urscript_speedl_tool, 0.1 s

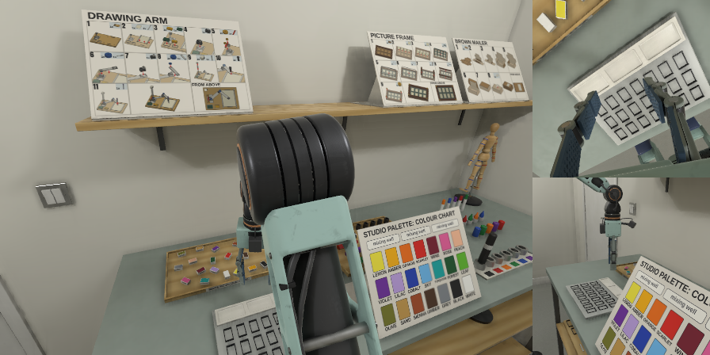R -28 522 511, 0 100 -1, 100 0 0, 68. Base. Camera 666, 0 39 92, 100 0 0

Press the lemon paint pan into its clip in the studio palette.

speedl(in_tool([0.179, -0.110, 0.028, 0.00, 0.06, 0.56]), a=5)
rq_move(151)
set_base([0.000, 0.000, 0.00])
